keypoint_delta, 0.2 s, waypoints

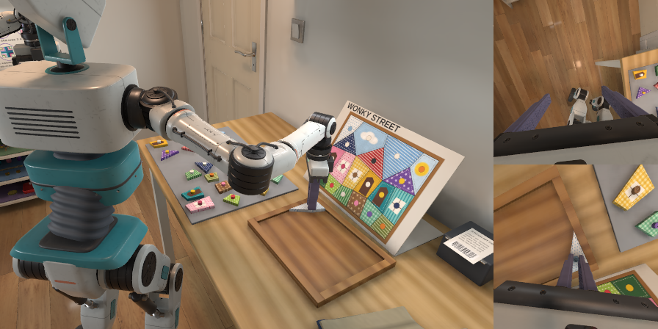R 196 636 824, 0 100 0, 6 0 100, 13. L -687 406 1159, 0 100 0, 93 0 37, 128. Base. Camera 1451, 0 52 86, 100 0 0

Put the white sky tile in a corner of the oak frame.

R500502500499500483501500517 L500500500 B500500500
